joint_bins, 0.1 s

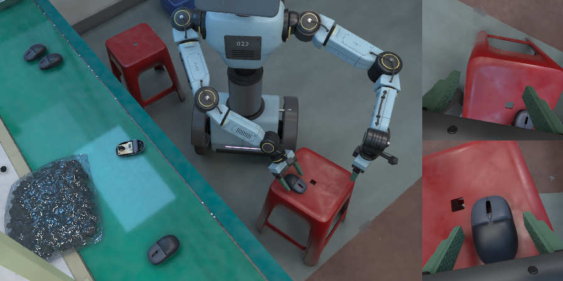R joints 59 -15 -101 52 -133 33 31, 458 239 475, 36 53 -77, 83 -56 0, 83. L joints 60 67 -67 83 79 -84 71, 450 475 592, 0 0 -100, 83 -56 0, 88. Torso joints 8. Camera 1218 102 1928, -53 -13 -84, -13 99 -7

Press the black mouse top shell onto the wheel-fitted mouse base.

127 127 128 124 130 126 126 192 128 128 128 128 128 128 128 204 128
